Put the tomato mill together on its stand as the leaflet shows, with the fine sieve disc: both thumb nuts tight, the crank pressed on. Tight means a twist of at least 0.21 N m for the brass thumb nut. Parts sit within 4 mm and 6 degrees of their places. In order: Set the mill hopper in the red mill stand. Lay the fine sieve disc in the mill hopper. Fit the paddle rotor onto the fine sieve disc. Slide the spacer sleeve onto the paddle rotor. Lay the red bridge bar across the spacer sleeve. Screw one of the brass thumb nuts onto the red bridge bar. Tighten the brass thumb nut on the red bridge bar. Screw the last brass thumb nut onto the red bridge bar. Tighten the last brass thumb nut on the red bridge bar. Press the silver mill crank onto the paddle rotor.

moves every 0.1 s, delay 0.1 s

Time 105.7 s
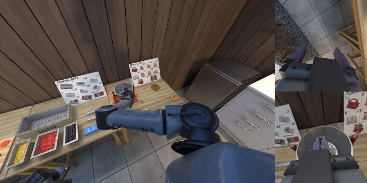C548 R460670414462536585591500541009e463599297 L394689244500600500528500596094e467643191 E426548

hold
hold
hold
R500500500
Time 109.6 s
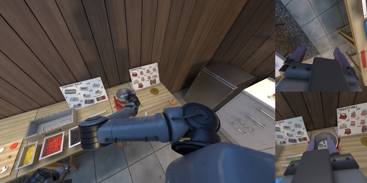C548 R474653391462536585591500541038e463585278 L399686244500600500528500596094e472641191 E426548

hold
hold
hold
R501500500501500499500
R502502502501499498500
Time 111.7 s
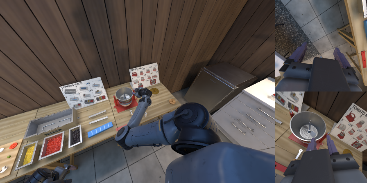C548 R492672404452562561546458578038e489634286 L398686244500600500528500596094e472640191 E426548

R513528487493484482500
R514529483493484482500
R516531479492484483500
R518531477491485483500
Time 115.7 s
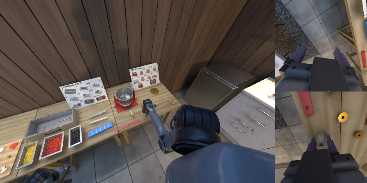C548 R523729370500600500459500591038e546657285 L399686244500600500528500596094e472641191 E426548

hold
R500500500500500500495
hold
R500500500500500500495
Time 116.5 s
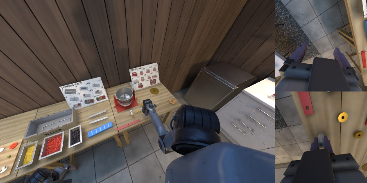C548 R523729371500600500459500591020e546657285 L399686244500600500528500596094e472641191 E426548

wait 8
R499493501
R499486501
R498480502
R497474503
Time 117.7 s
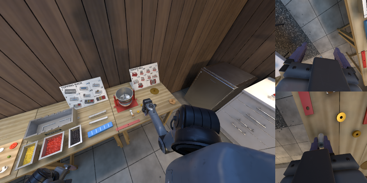C548 R522726371500600500459500591020e546657284 L399686244500600500528500596094e472641191 E426548

R493467506
R489462509
R486461510
R484463511
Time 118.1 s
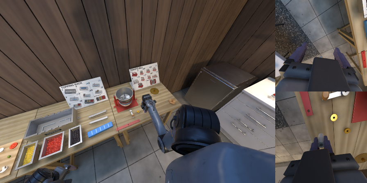C548 R520712373500600500459500591020e545657286 L399686244500600500528500596094e472641191 E426548

R481465513
R478466514
R477468515
R476470516
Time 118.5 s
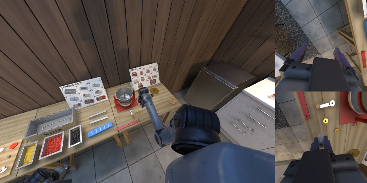C548 R511696379500600500459500591020e541656294 L399686244500600500528500596094e471641191 E426548

R475472517
R474472518
R473474518
R472476519
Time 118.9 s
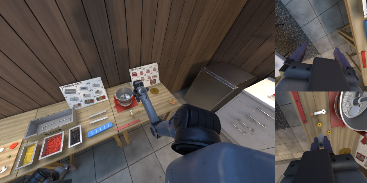C548 R500683386500600500459500591020e534652306 L399686244500600500528500596094e472641191 E426548

R470478521
R469481522500500501500
R468486523
R467490524
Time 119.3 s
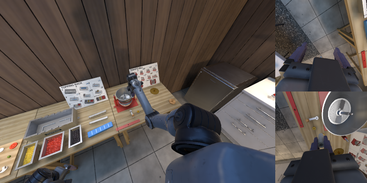C548 R487673395500600500459500591020e526645318 L399686244500600500528500596094e472641191 E426548

R466494525
R467497526
R472500524
R478501520
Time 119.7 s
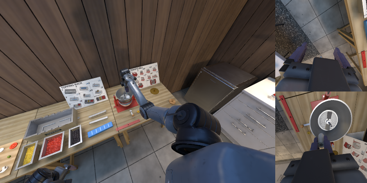C548 R472670406500600499459501591020e517634330 L399686244500600500528500596094e472641191 E426548

R484502515
R489503511
R494502506
hold
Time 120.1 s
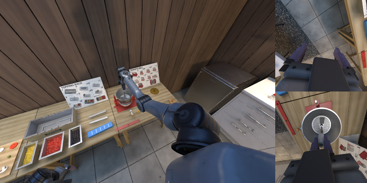C548 R464671413500600500460500591020e512625337 L399686244500600500528500596094e472641191 E426548

hold
hold
hold
hold
hold
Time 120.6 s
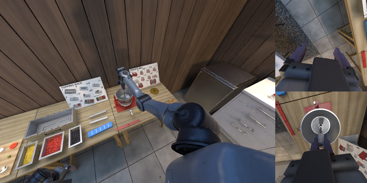C548 R464671414500600500459500591020e511625337 L399686244500600500528500596094e472641191 E426548

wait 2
R500501500
R501504500
R501506499
R500507499
R500508500
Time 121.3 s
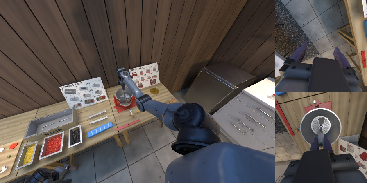C548 R464673414500600500459500591020e512625337 L399686244500600500528500596094e472641191 E426548

R500508500
R500508500
R500508500
R500508500
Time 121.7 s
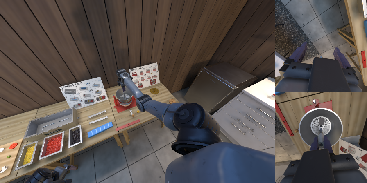C548 R464677414500600500459500591020e512626337 L399686244500600500528500596094e472641191 E426548

R500508500
R500506500
R501507499
R501508498
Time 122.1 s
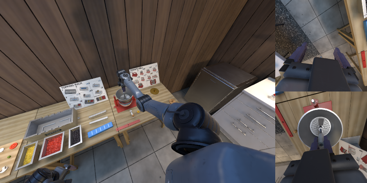C548 R464678414499600500460500591020e512626337 L398686244500600500528500596094e472641191 E426548

hold
hold
hold
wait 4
R502505497
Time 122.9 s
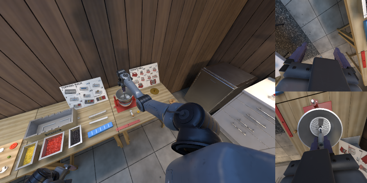C548 R464678414499600500460499591020e512625337 L398686244500600500528500596094e472641191 E426548

R502503497
R501500498
R500498499
R500498499
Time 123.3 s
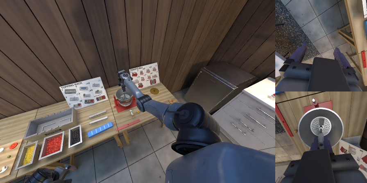C548 R464678414500600500459500591020e512626337 L399686244500600500528500596094e472641191 E426548

hold
hold
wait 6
R500500501
hold
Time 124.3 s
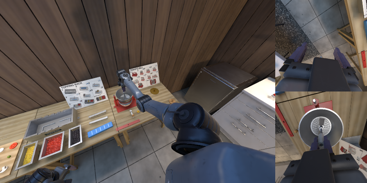C548 R464677413500600500459500591020e512626337 L399686244500600500528500596094e471641191 E426548

R499499501
hold
R500501500
R500502500
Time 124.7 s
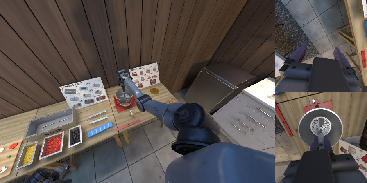C548 R464677414500600500459500591020e512625337 L399686244500600500528500596094e472641191 E426548

R500503500
R500502500
R500502500
R500501500
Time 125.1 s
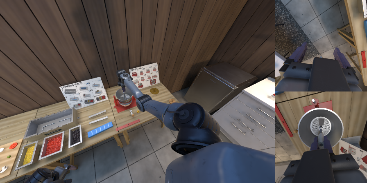C548 R464678414500600500459500591020e512625337 L399686244500600500528500596094e472641191 E426548

hold
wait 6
R500502500
R500505500
R500507500
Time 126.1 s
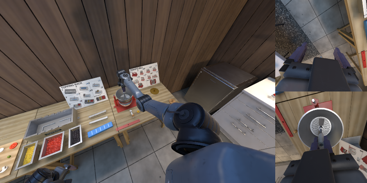C548 R464679414500600500459500591020e512625337 L399686244500600500528500596094e471641191 E426548

R500509500
R500512500
R500514500
R500514500
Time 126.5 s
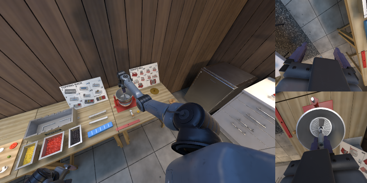C548 R464683414500600500459500591020e512625337 L399686244500600500528500596094e472641191 E426548

R499514500
R500514500
R500514500
R500513500
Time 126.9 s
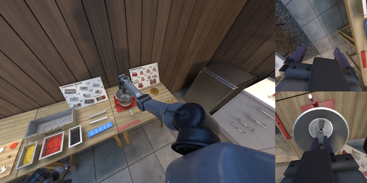C548 R464690414500600500459500591020e512625338 L399686244500600500528500596094e472641191 E426548

R500510500
R500507500
R500505500
hold
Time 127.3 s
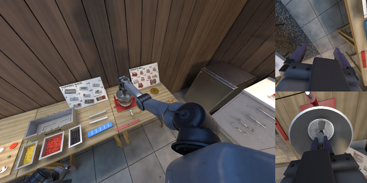C548 R464694414500600500459500591020e512624338 L399686244500600500528500596094e472641191 E426548

hold
R500500500
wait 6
R500500500500500500516
hold
hold
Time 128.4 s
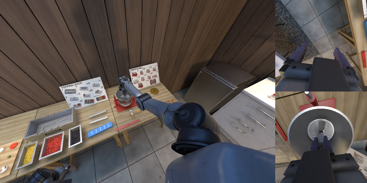C548 R464695414500600500459500591020e512624338 L399686244500600500528500596094e472641191 E426548

hold
hold
hold
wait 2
R500493500
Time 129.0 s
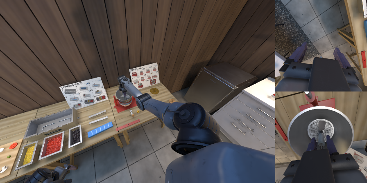C548 R464695414500600500459500591036e512624338 L399686244500600500528500596094e472641191 E426548

R500486500
R500479500
R500472500
R501464497
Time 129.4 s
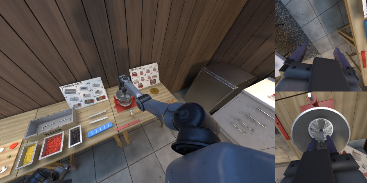C548 R464689414500600500459500591036e512625337 L399686244500600500528500596094e471641191 E426548

R502462491
R505476477
R509491462499500499505
R511503455499501499500
